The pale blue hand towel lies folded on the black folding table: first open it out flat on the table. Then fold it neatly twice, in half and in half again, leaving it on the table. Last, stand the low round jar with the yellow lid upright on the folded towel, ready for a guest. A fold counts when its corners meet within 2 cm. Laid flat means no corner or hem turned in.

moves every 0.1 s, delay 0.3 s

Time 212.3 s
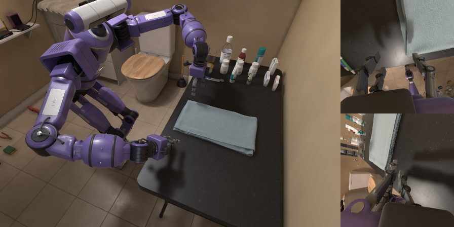C546 R496695388550560563482578440009e383641352 L534682477500600500463500407088e509606557

R501499501
hold
R501498500 L502499506
R500494500500500501500 L508496524
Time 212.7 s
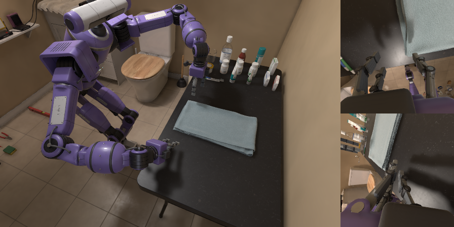C546 R496698386549557566487579440009e382663360 L534682477500600500463500407088e509606557

R498490499499501502500 L514494542
R496488498499501503500 L517494548
R494487497499501503500 L517495548
R493485495498502504500 L517496546e485494526
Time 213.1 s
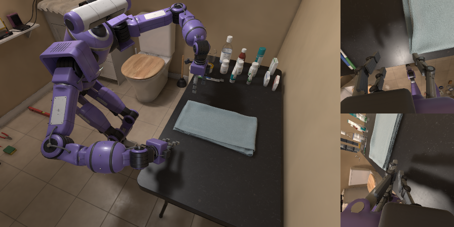C546 R496696386549558565486579440009e383662359 L537681485500600500463500407088e508605561

R491484494498502505500 L517497547e485495524
R491483493497502505500 L519498547501500500500e485495522
R490483493497502506530 L519500547
R489481491496503507500 L519500546
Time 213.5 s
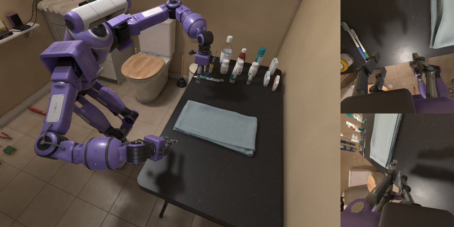C546 R493690384547562562480576439009e381656357 L544679506500600500462500407088e501603575

R486479489495503508500 L519501546
R483477487494503509500 L520502546
R481476485493504510500 L520503546
R478474483491505511500 L520504545
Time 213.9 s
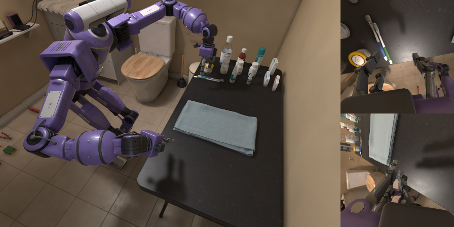C546 R488682381544570556470570435010e378646353 L553679527500600500462500407088e494602584

R476472481490505512500 L520505544
R475472481490505513500 L520506543
R478476483491504512500 L517506536e500501500
R488487490495502507500 L509504519
